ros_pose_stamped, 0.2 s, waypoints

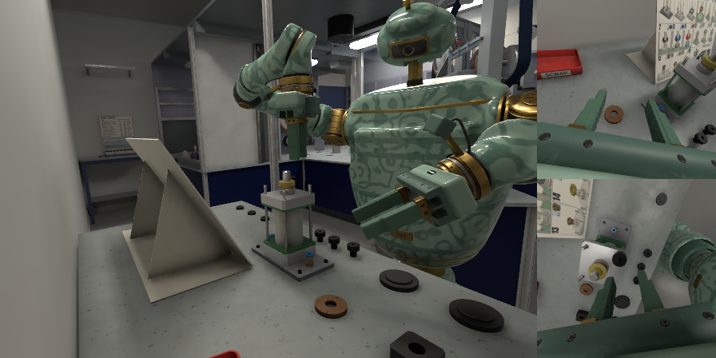R 449 -96 1068, 0 0 -100, -93 -37 -1, 32. L 532 111 985, 60 -67 -44, -74 -67 0, 57. Base. Camera 893 317 1125, -64 -74 -18, -75 66 -5
right_pose: {position: {x: 0.4489, y: -0.0962, z: 1.0678}, orientation: {x: -0.826, y: 0.563, z: -0.001, w: 0.002}}
right_gripper: {position: 0.0322}
left_pose: {position: {x: 0.5325, y: 0.1110, z: 0.9852}, orientation: {x: 0.774, y: -0.345, z: 0.485, w: 0.216}}
left_gripper: {position: 0.0565}
base: {forward: 0.0000, left: 0.0000, turn_left: 0.000}

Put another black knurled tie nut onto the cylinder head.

right_pose: {position: {x: 0.4199, y: -0.0700, z: 1.0633}, orientation: {x: -0.987, y: 0.159, z: -0.003, w: 0.001}}
left_pose: {position: {x: 0.5323, y: 0.1104, z: 0.9846}, orientation: {x: 0.774, y: -0.345, z: 0.485, w: 0.216}}
base: {forward: -0.0002, left: 0.0001, turn_left: 0.000}
